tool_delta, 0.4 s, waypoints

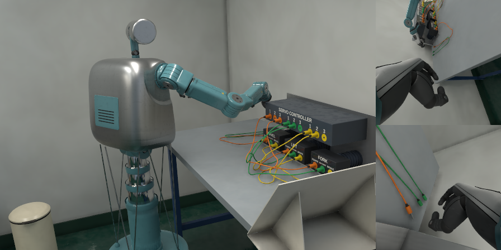R 436 529 2020, 52 85 0, 1 0 100, 12, tips 18 28 107, 17 66 108, 7 43 75. L -37 467 2351, 33 87 38, -76 0 65, 12, tips 18 -28 106, 17 -66 108, 7 -44 74. Base. Camera 653, -2 26 96, 100 7 0

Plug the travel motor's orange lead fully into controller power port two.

R531502583511503518501t500500500i500500500m500500500 L500500500500500500501t500500500i500499500m500500500 B500500500
